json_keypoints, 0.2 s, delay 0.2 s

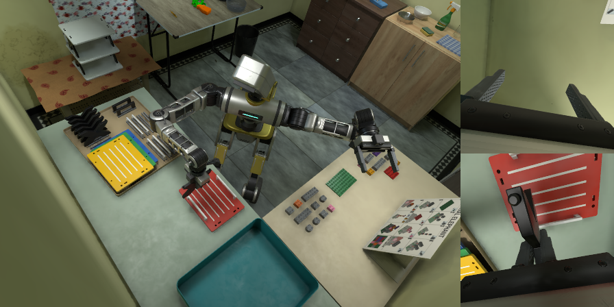R 478 -140 151, -1 -1 -100, 56 83 -1, 12. L 392 490 483, 93 34 -17, -34 94 0, 110. Base. Camera 1073 27 1268, -58 -5 -81, -25 96 12
{"right": {"points": [479.2, -138.8, 271.3, 469.5, -152.7, 151.4, 487.3, -126.5, 151.1]}, "left": {"points": [281.4, 449.6, 503.3, 370.1, 551.1, 482.4, 414.7, 429.0, 482.7]}, "base": [0.0, 0.0, 0.000]}

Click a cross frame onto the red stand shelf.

{"right": {"points": [503.9, -41.7, 269.2, 497.9, -49.9, 149.2, 509.3, -33.4, 149.2]}, "left": {"points": [281.5, 449.7, 503.0, 370.3, 551.2, 482.0, 414.8, 429.1, 482.4]}, "base": [-0.3, 0.0, 0.000]}
